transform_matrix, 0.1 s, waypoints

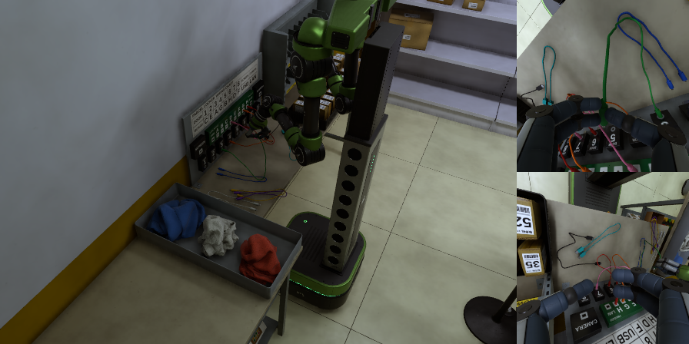R 300 -322 314, 10 46 -88, -24 87 43, 22, tips 0 -20 129, 12 19 131, -12 19 131. L 385 55 184, 12 -24 -96, 63 77 -11, 3, tips 0 11 127, 12 -10 130, -12 -9 131. Base. Camera -434 1564 1490, 35 -66 -67, -88 -48 1
right matrix: -0.965 -0.243 0.104 0.300 -0.169 0.870 0.464 -0.322 -0.203 0.430 -0.880 0.314; gripper: 0.022; thumb: 0.000 -0.020 0.129; index: 0.012 0.019 0.131; middle: -0.012 0.019 0.131
left matrix: -0.771 0.627 0.116 0.385 0.591 0.771 -0.236 0.055 -0.238 -0.114 -0.965 0.184; gripper: 0.003; thumb: 0.000 0.011 0.127; index: 0.012 -0.010 0.130; middle: -0.012 -0.009 0.131
base: 0.000 0.000 0.000

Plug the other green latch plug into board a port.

right matrix: -0.964 -0.243 0.104 0.300 -0.169 0.870 0.463 -0.321 -0.203 0.429 -0.880 0.314; gripper: 0.023; middle: -0.012 0.020 0.131
left matrix: -0.934 0.337 0.116 0.444 0.312 0.930 -0.192 0.107 -0.172 -0.144 -0.974 0.190; gripper: 0.000; thumb: 0.000 0.002 0.122; index: 0.012 -0.004 0.126; middle: -0.012 0.001 0.125
